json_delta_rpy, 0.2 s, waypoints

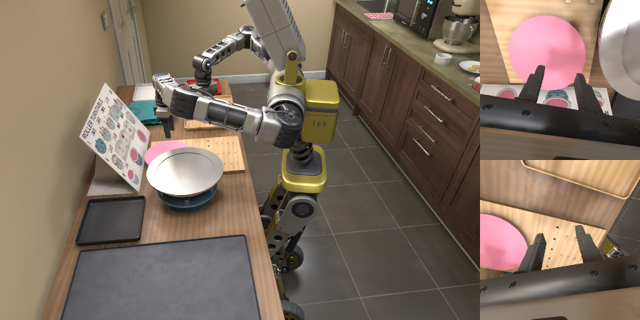R 393 -211 154, 0 1 -100, -74 -67 0, 47. L 488 -1 166, -1 0 -100, -3 100 0, 46. Base. Camera 64 1137 921, 10 -79 -60, -99 -13 0

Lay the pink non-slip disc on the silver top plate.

{"right": {"position": {"x": 12.3, "y": 14.1, "z": -4.0}, "rotation": {"roll": 0.6, "pitch": -0.3, "yaw": -9.5}}, "left": {"position": {"x": 17.1, "y": 12.5, "z": -2.0}, "rotation": {"roll": 0.0, "pitch": 0.0, "yaw": 7.5}}}
